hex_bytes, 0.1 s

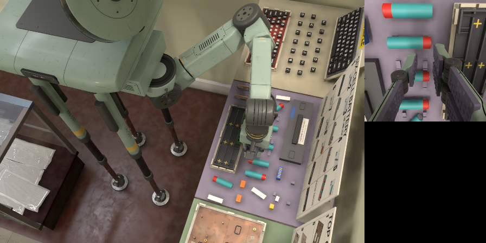R 85 1113 485, -2 100 0, -95 -2 32, 21. Camera 1991, -11 87 47, 99 12 0

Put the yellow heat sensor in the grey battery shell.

91674D7FB81C7FD7FFD25
